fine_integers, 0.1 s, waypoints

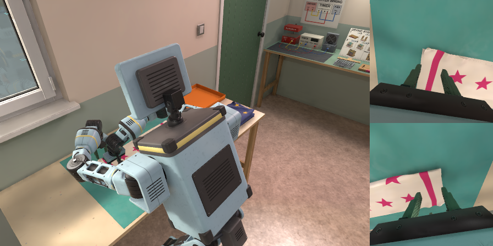R 488 134 74, 34 -1 -94, 1 100 0, 50. L 606 137 73, 0 0 -100, 0 -100 0, 50. Base. Camera -524 608 1091, 56 -59 -58, -73 -68 -2
48817,13407,7440,157,27961,-78,4979,60591,13749,7282,-31385,17,51,4979,0,0,0

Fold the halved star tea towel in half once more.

48782,13697,7340,115,27921,-24,4979,60627,13708,7267,-31386,-77,42,4979,0,6,0
